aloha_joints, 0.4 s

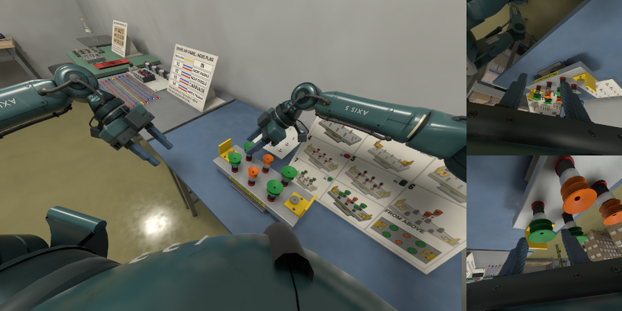R joints 89 19 -93 80 -64 59 133, 492 64 995, -10 59 -80, -99 -17 -1, 54. L joints 108 90 -104 119 -55 76 117, 342 283 1044, 0 -61 -80, 100 1 0, 54. Torso joints 410. Base. Head 15 46. Camera 107 21 1339, 67 18 -72, 26 -97 0
[1.889, 1.568, -1.808, 2.081, -0.956, 1.325, 2.042, 0.49, 1.556, 0.332, -1.625, 1.396, -1.124, 1.026, 2.320, 0.49, 0.410, 0.000, 0.000, 0.000, 0.262, 0.803]

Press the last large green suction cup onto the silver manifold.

[1.890, 1.568, -1.808, 2.081, -0.956, 1.325, 2.042, 0.49, 1.729, 0.435, -1.595, 1.517, -1.077, 1.189, 2.418, 0.64, 0.410, 0.000, 0.000, 0.000, 0.262, 0.803]
